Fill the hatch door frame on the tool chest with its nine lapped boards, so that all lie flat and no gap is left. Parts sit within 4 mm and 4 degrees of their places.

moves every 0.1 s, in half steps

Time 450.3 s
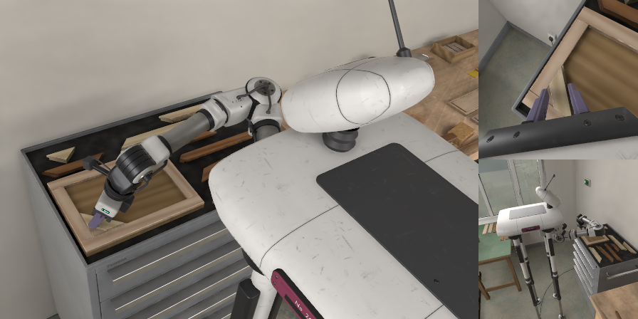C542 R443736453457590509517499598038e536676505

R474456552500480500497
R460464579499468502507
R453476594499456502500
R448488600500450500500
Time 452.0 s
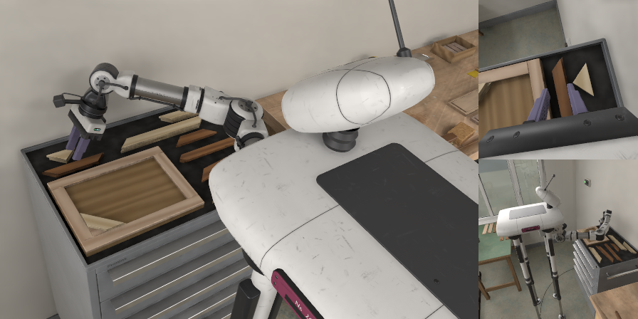C542 R419733503464590475443500582035e528693506

R501532503
R499544504503500499500
R499542504
R500532500
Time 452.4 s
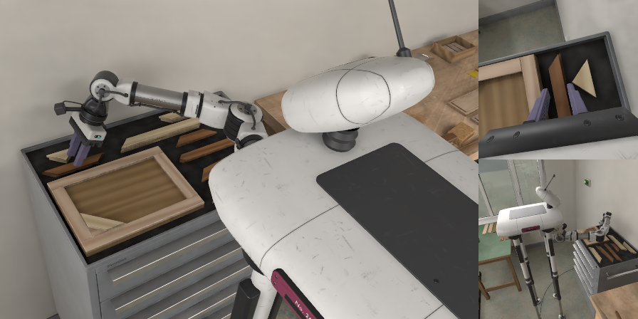C542 R418740503464590476443499582035e528696506

R500524500
R500512500
hold
hold
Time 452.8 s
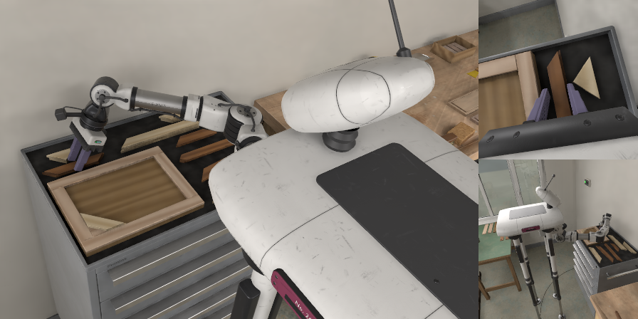C542 R419743503464590476443499582035e528698506

hold
R500500500500500500465
hold
hold
hold
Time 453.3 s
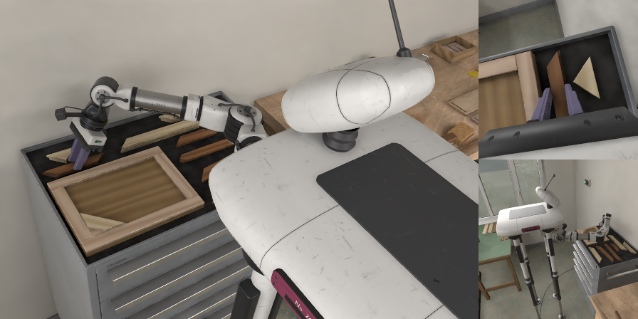C542 R419743503464590476443499582026e528698506

hold
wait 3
R500486500
R500472500
R500452500
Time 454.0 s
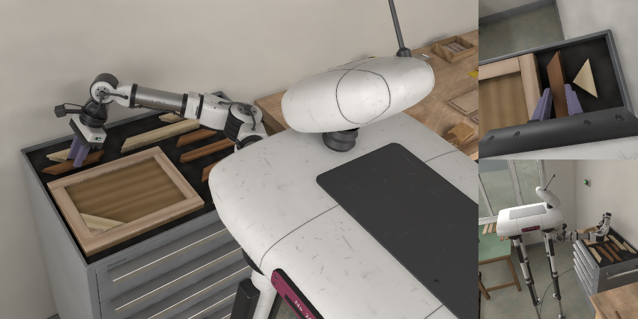C542 R419739503464590476443499582026e528696506

R500446500
R500462500
R500484500
hold
hold
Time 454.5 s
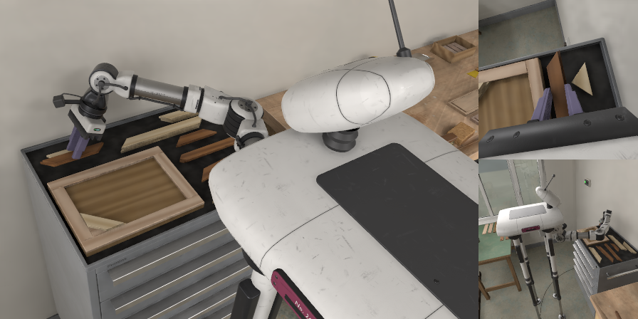C542 R419733503464590476443499582026e528693506

R508496488498504499500
R517490473497510498500
R530484453495522497500
R541480436492534497500
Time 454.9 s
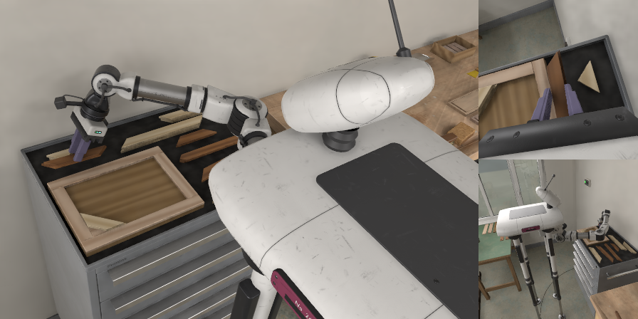C542 R421732500464590477447501585026e531691507

R553482420489546498500e564480505
R558486409486554495500e564476503
R561492404483560496500
R564498403485560497500
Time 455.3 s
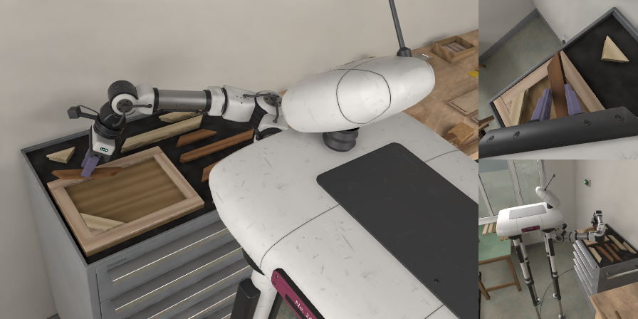C542 R432728481458589484483510598026e544686507

R562508409487554498500
R557516418488544499500
R541524436490530500500
R529524454494518501500
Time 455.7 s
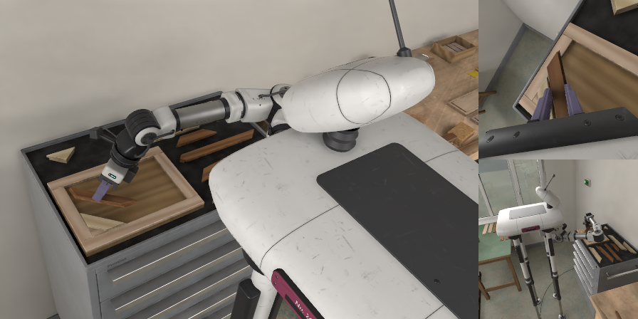C542 R443731464454588491515517597026e552680506

R516516477
R507506490498502499500
hold
hold
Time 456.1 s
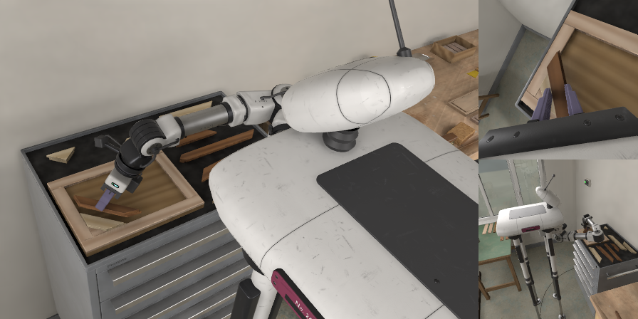C542 R446733461454588491518519597026e553680506

hold
R499512502503500499500
R501524503
R500528500
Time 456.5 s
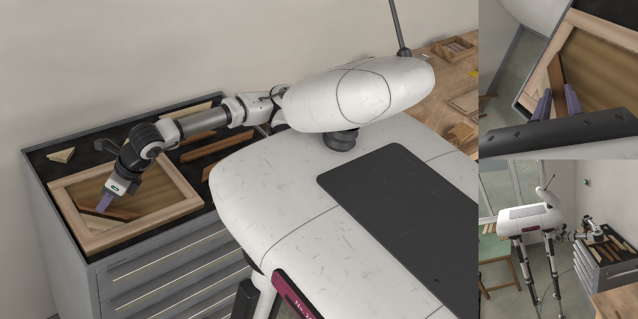C542 R445735461454589492518518597026e552680506

R500522500
R500514500
R500510500
R499504497
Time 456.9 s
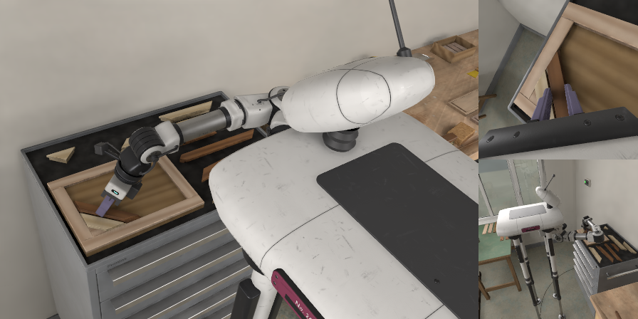C542 R445738461454589493518517597026e552682506

R499504494
R498504492
R500504493
hold
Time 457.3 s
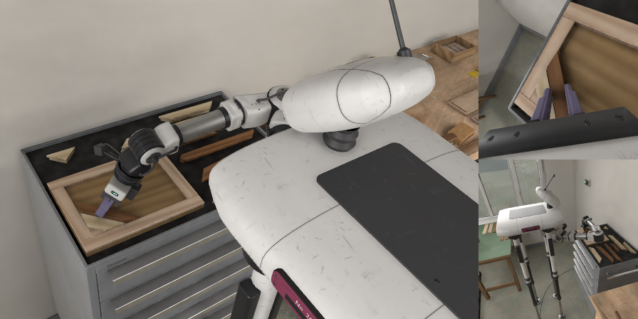C542 R445738460454589493518517597026e551681506

R501504496
hold
hold
R499504497498498499515
R499504497498498499508
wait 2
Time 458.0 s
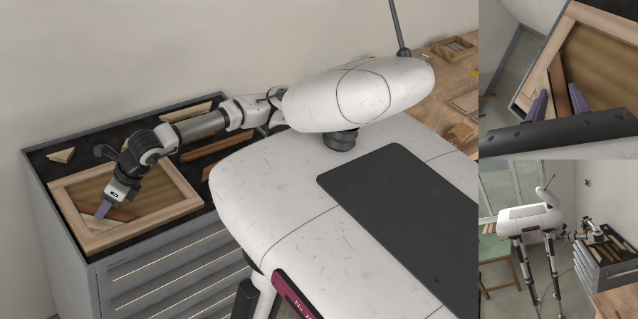C542 R445739460455589493518517597041e551681506

hold
hold
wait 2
R502488501500502500500
R507474505500504500500
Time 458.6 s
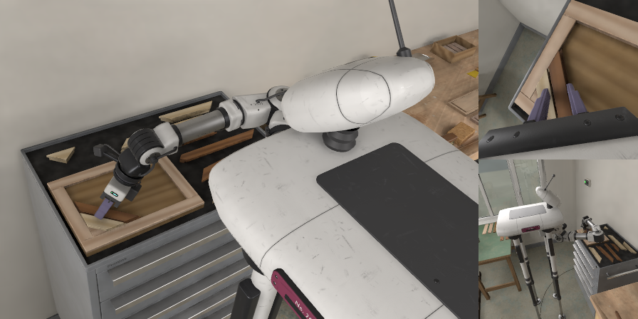C542 R445738460455589492518518597034e551681506

R525462520503518499500
R544458538503532499510
R562464555504550498500
R571474566502564497500
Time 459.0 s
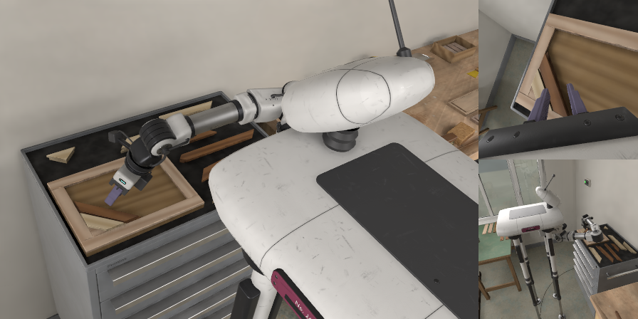C542 R453730466455589503537516591034e560674504

R572484572503572495500
R569488572502574494500
R565492571502576494500e529484486
R565494571502578494500e521504495
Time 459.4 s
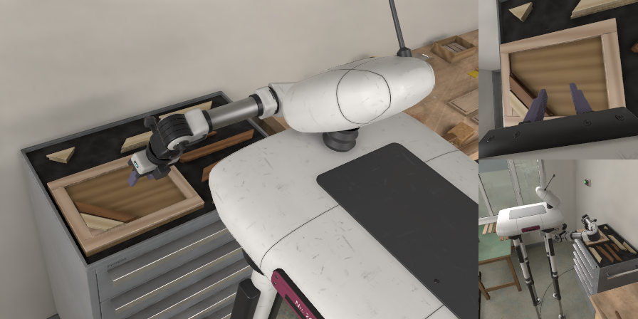C542 R468728481465590526578513561044e571667499

R571498563502578494500e516496491
R577500553500578493500e517496492
R584500543500578493500e518506495
R588502539498578492500e522504493
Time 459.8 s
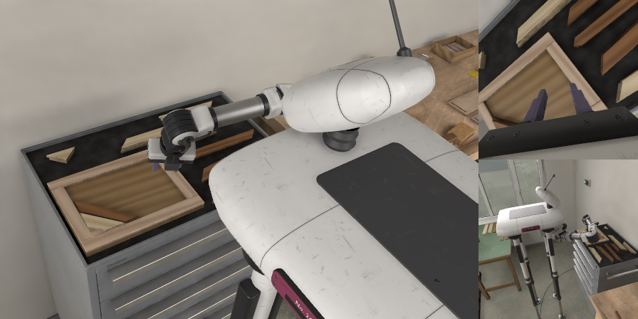C542 R483727492487591539599509511044e575668498

R592504536497578493500
R595504534497576493500
R601504530497572493500
R604504525496568495500
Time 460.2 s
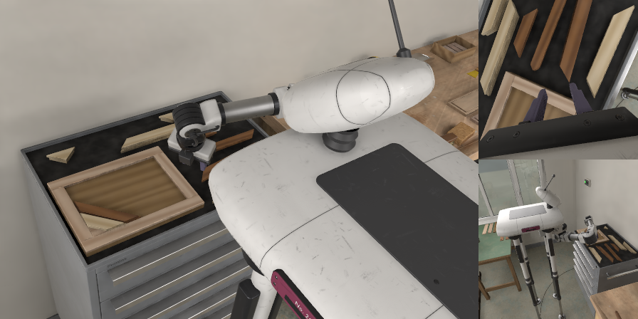C542 R502728499512592537591505459044e583666493

R608506523496564495500
R612506521495560497500
R608508516497552498500
R601508512497542498500e567492442
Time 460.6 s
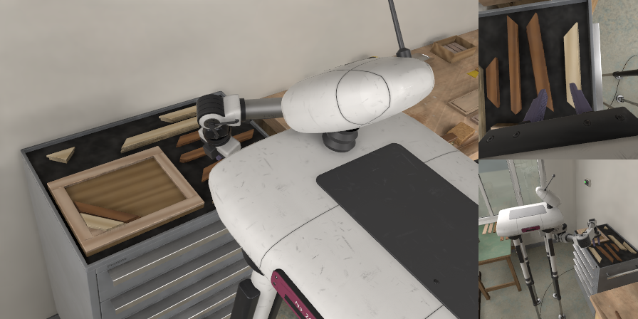C542 R525729503527593526567502425044e598665484

R580506507498526499500e554492447
R559504506498512499500
R532502503
hold
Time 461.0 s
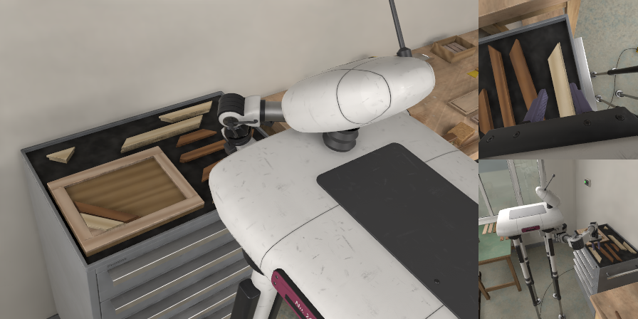C542 R538730504530593521557500418044e607665475

R500500500501500498500
hold
hold
R498520499499500502500
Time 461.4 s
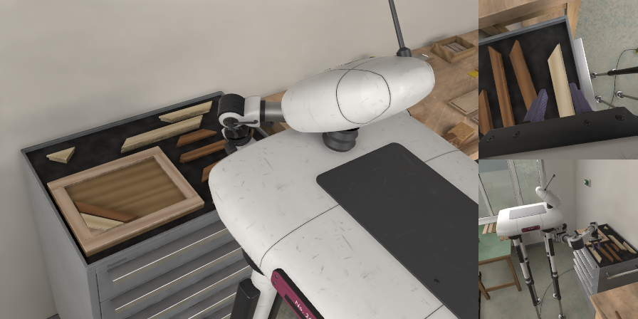C542 R538730504531593522557500418044e607665475

R498540499
R498548499
R498542499
R498534499
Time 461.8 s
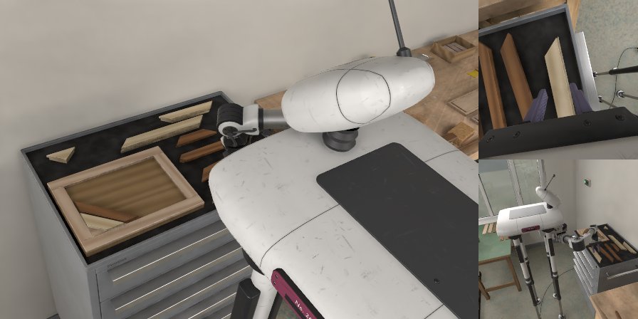C542 R537737504530593521557500418044e607668477

R498528499
R500520500
R500514500
hold
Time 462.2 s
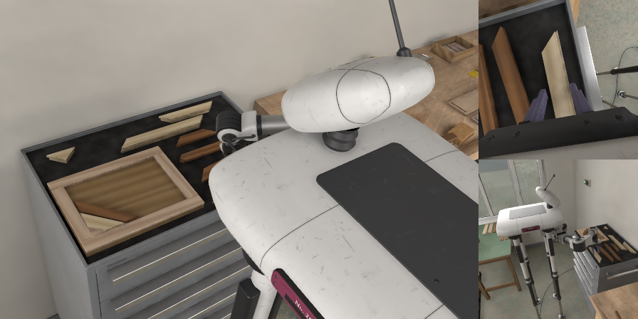C542 R537743503530593521557500418044e606670479

hold
hold
R502500501500500500460
R502500501500500500460
R500500500500500500460
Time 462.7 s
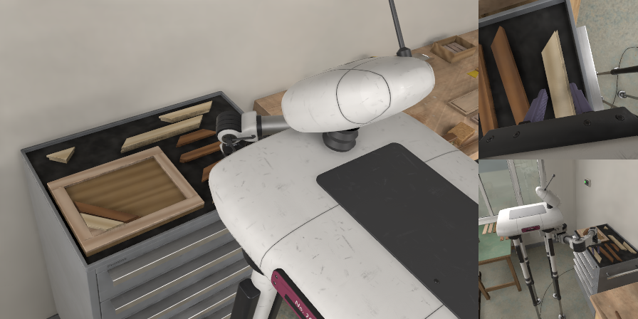C542 R537743503530593521557500418044e606670479

hold
R500500500500500500466
hold
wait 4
R500488500
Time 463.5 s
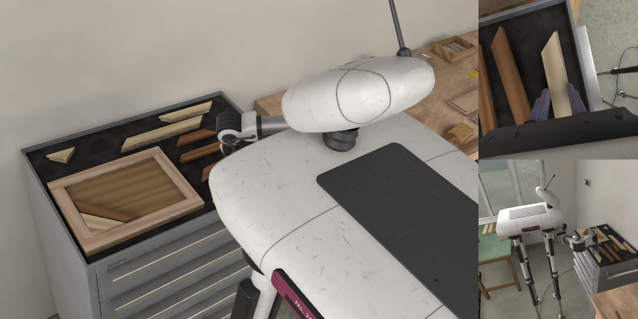C542 R537743503530593521557500418033e606670479

R500472500
R500454500
R500446500
R500462500
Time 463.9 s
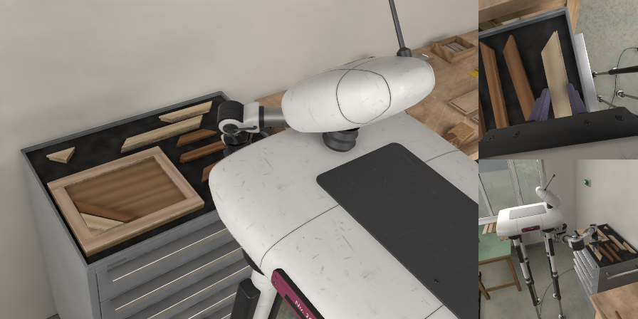C542 R537734503530593521557501418033e607666476

R500484500
hold
hold
R484498499500494500500
R467494499500488500500
